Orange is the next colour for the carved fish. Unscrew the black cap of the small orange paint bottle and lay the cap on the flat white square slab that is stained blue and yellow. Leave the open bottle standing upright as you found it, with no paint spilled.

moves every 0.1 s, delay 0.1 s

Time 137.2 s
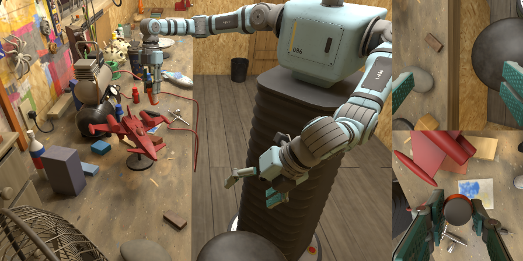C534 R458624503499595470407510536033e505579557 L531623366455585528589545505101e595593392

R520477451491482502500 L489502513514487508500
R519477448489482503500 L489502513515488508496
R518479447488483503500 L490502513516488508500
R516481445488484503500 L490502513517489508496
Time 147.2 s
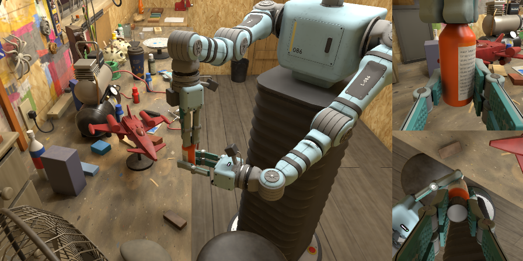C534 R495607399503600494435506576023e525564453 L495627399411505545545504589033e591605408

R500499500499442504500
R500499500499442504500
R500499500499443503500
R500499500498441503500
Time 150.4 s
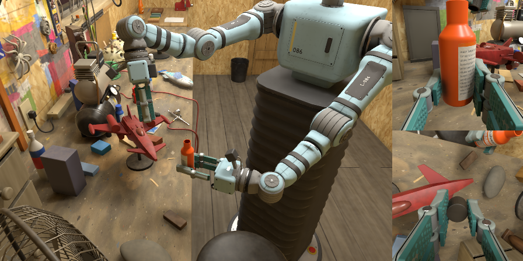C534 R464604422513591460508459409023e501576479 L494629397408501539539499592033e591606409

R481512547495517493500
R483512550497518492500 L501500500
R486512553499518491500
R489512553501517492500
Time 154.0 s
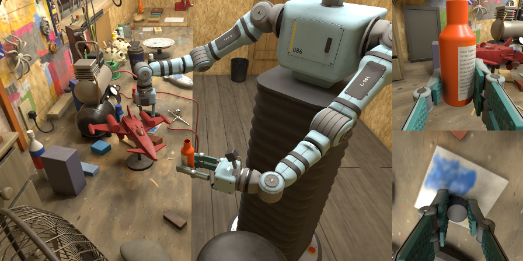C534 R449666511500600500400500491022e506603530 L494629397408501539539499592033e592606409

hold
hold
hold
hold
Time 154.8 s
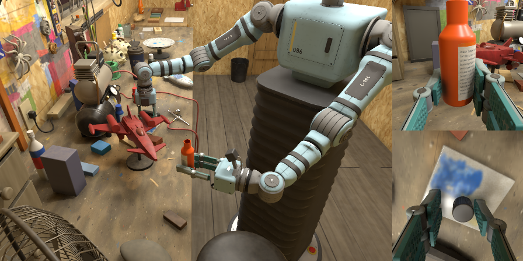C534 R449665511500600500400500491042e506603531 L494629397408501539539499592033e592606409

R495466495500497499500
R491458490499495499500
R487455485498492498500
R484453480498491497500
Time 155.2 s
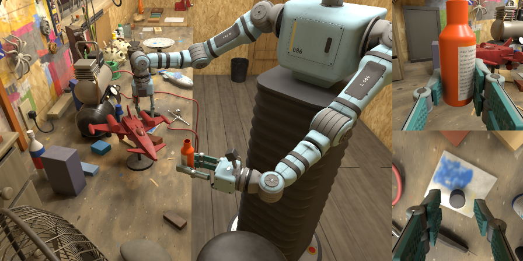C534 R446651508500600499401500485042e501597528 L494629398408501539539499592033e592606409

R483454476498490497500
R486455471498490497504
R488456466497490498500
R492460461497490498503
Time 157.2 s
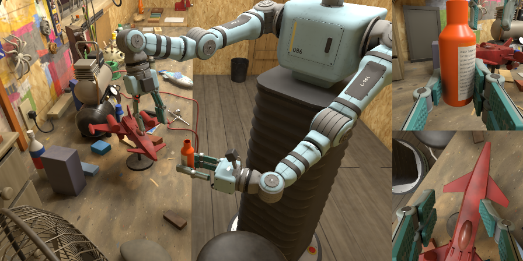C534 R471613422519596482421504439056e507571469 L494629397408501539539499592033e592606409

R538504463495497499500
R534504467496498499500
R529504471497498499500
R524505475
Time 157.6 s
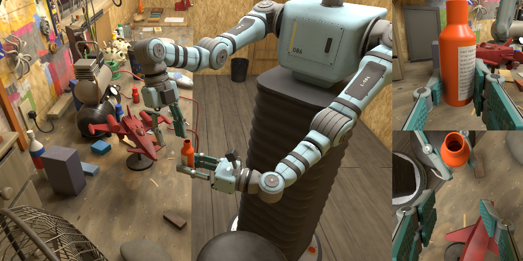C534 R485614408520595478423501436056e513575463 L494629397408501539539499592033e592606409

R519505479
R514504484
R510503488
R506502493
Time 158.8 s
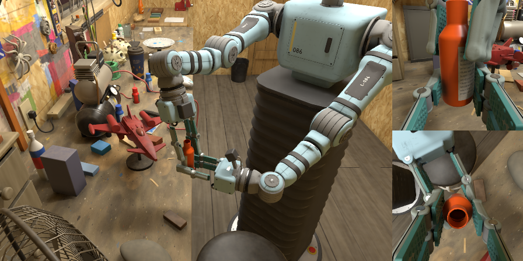C534 R495617397521595477424501435034e519571458 L494629397408501539539499592033e592606409

hold
L500499500500501500529
R500499500500500500490
L500500500500500500500
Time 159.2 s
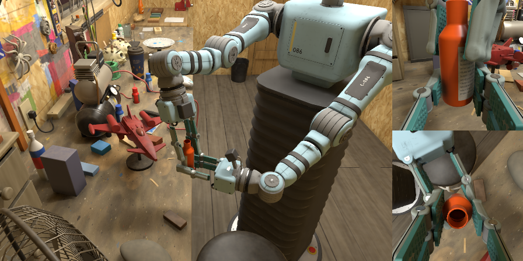C534 R495617397521595477424501435033e519571458 L494629397408501539539499592042e591605408

hold
hold
hold
R496498503499501500500 L505499498500500500506
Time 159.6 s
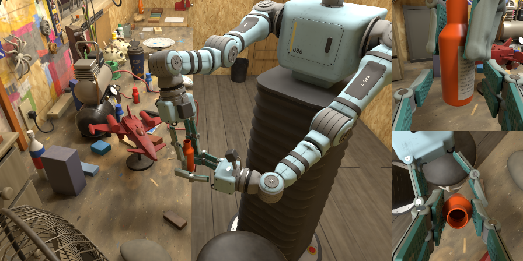C534 R495617397521595477424501435033e519571458 L494629397408501539539499592062e591605408

R490496506498502499500 L514499494
R487494509496505498500 L521499492500500500512
R488492511493508497500 L523500493
R491491513490511496500 L520500493500500501518
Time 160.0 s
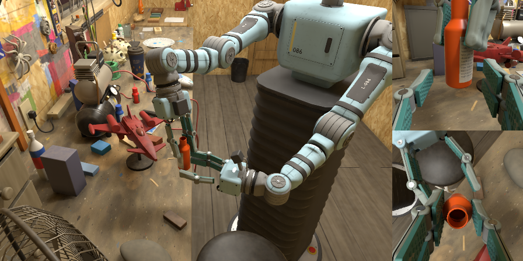C534 R491615399521593471421499439033e516577461 L500629395408502539539499592062e598612410

R493492515489513495500 L516499495
R493492518489514493500 L510499497
R493492520489513492500
R492492524490513492500 L501500501
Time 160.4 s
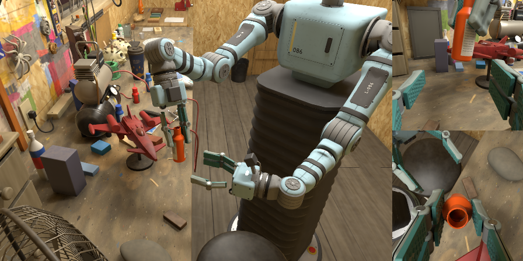C534 R488612405520587455411496454033e515589469 L505629392408501539539499592080e601615410

R491491529491515492500
R490491536493515493500
R489492544496515494500
R487493550500515495500
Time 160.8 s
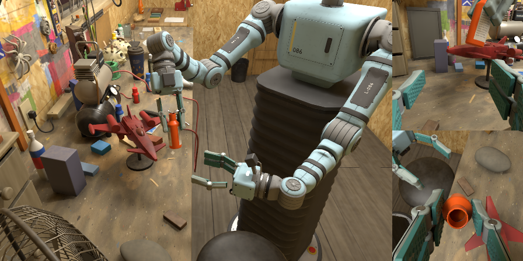C534 R484607419514578439403500477033e509601488 L505629393408501539539499592080e602615410

R487495552503514496500
R486498553505513497500
R486500553507513497500
R485502552509513497500
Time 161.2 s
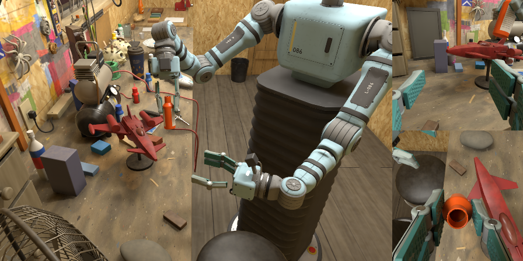C534 R478605440505579439400504498033e503602509 L505629393408501539539499592080e602615410

R485504552510513497500
R485506552511513497500
R485508552512513497500
R484510552512514497500
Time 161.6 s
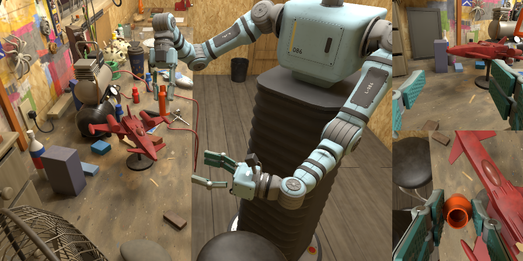C534 R473607459498586448401507515033e501598524 L505629393408501539539499592080e602615410

R483512552511515497500
R482514551511516497500
R481516550510516497500
R480517549510516497500
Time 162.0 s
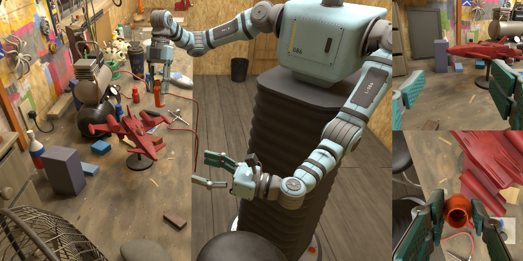C534 R466613482493593464408508539033e502588546 L505629393408501539539499592080e602615410

R480518547509517498500
R479519546508517499500
R478519544506517499500
R476520544505517500500
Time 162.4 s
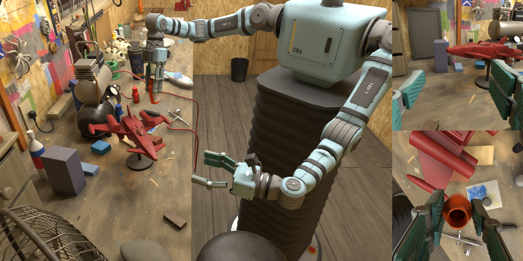C534 R457621501490597476420506559033e505578557 L505629393408501539539499592080e602615410

R474521543505518501500
R473521541504518502500
R472522540503517503500
R471523539502517504500
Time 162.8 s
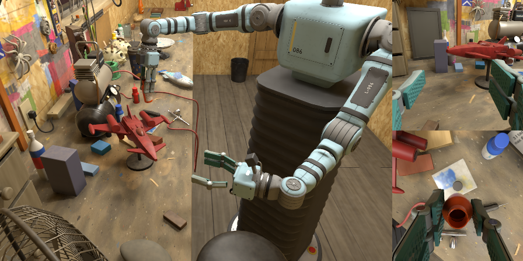C534 R447630519485598484437503578033e506575560 L505629393408501539539499592080e602615410

R470522538501517505500
R469522537500516505500
R469523535500516506500
R472524531500515506500
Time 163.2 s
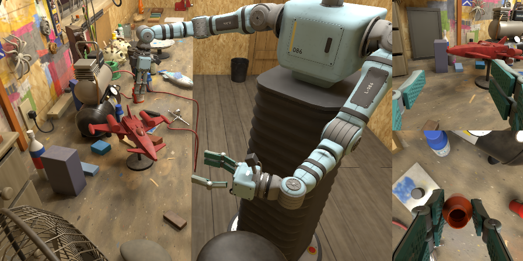C534 R436638533479597487454502589033e506580558 L505629393408501539539499592080e602615410

R475524527500513505500
R482523519501509504500
R488522511501506504500
R494520505
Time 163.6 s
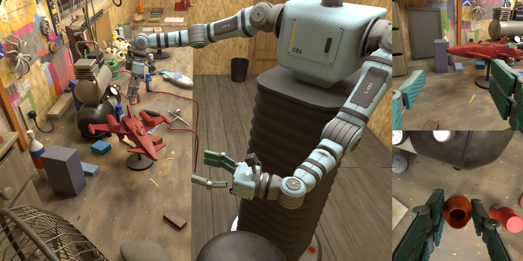C534 R427648545472595489470502595033e503586548 L505629393408501539539499592080e602615410

R498516501
R499510499
R500504498
hold
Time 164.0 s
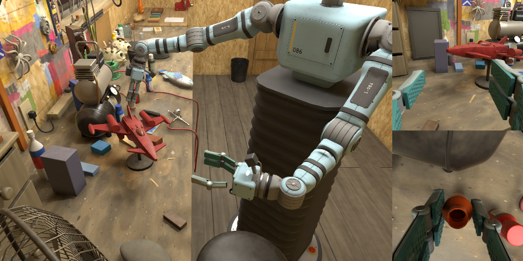C534 R425654546469595491472500596033e501588544 L505629393408501539539499592080e602615410

hold
hold
hold
R500502499
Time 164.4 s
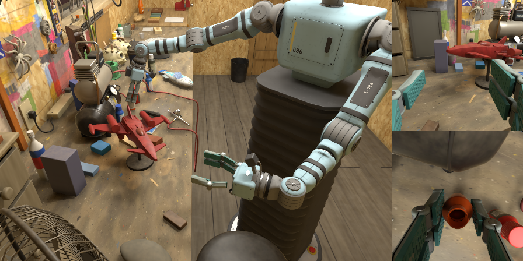C534 R425655546469595491472500596033e501588544 L505629393408501539539499592080e602615410

R500504499
hold
R501501500501501499517
hold
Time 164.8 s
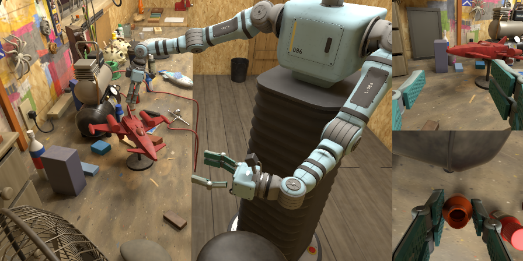C534 R425656546469595491472500596033e501588542 L505629393408501539539499592080e602615410

R501500500500500500500
hold
R500498500
R500492500
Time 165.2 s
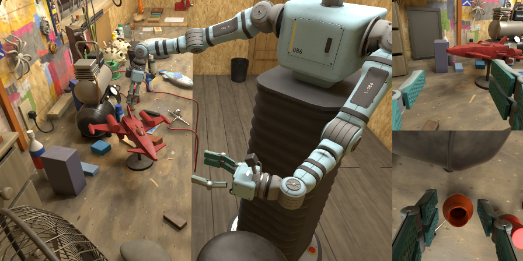C534 R425656546470595492473500596050e501588543 L505629393408501539539499592080e602615410

R500483500
R503473499499500499500
R507467499499500498505
R510465498498500496500
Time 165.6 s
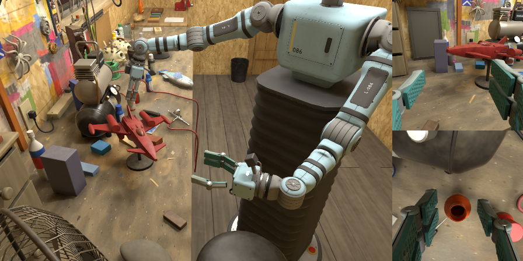C534 R425648546470595492473500596050e503585549 L505629393408501539539499592080e602615410

R511465498497500495513
R511469498497500495500
R510473498497499496512
R508478499498499497500
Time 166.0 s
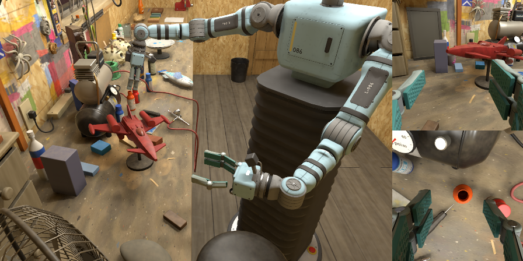C534 R429636545474596490473503596065e504580554 L506629393408501539539499592080e602615410

R506483499498500497500
R504491499
hold
hold
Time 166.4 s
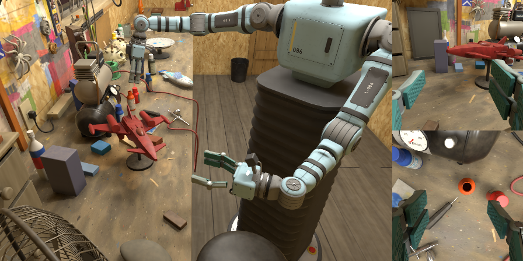C534 R431629545477597487473506596075e504575557 L505629393408501539539499592080e602615410

hold
hold
hold
hold
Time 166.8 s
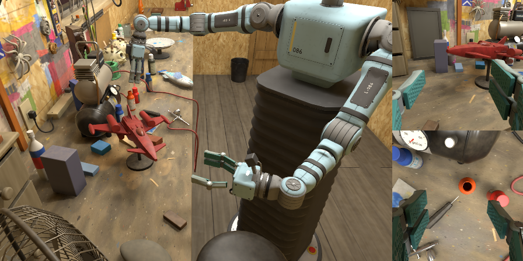C534 R431629545478597487473507596075e504575557 L505629393408501539539499592080e602615410

hold
hold
hold
hold
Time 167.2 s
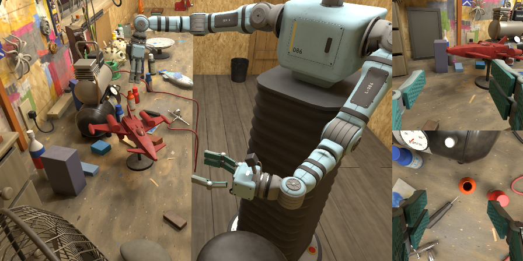C534 R431629545478597487473507596075e504575557 L505629393408501539539499592080e602615410

done
